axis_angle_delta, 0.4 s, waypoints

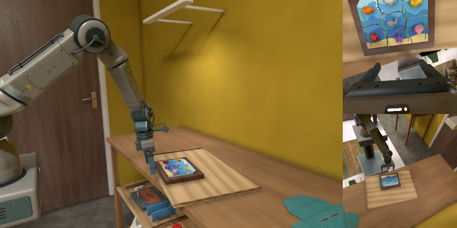R 572 55 53, 11 -3 -99, -25 -97 1, 110. Camera 212 -793 423, 48 86 -17, 87 -49 -4

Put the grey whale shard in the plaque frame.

position: -0.4 0.0 -1.9; rotation: 0.19 0.21 0.96 2.7
